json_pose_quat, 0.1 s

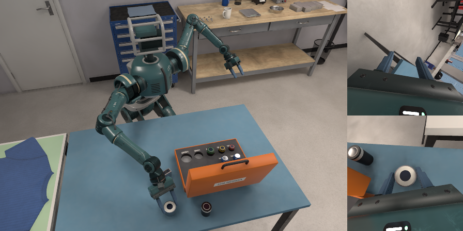R 660 -478 844, 65 -16 -74, -24 -97 0, 57. L 357 523 918, 70 0 -71, 71 -1 70, 60. Base. Camera 1025 -789 1857, -52 51 -69, 71 70 -3
{"right": {"position": [0.660, -0.478, 0.844], "rotation": [0.042, 0.927, -0.111, 0.355], "gripper": 0.057}, "left": {"position": [0.357, 0.523, 0.918], "rotation": [0.270, 0.656, 0.651, 0.269], "gripper": 0.060}, "base": [0.000, 0.000, 0.000]}

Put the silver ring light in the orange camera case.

{"right": {"gripper": 0.047}, "left": {"rotation": [0.271, 0.656, 0.651, 0.270]}}
